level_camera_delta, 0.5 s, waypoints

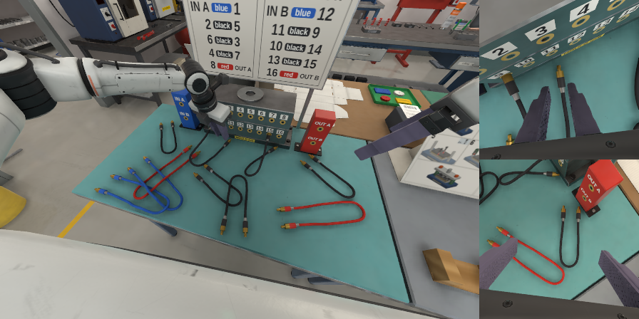R 315 251 250, -18 94 29, 85 0 53, 128. L -70 433 465, 16 96 24, 83 0 -56, 28. Base. Head 10 52. Camera 1358, 0 79 62, 100 0 0

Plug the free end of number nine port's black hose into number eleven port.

R500500500 L506520502500501500505 B500500500 E500500
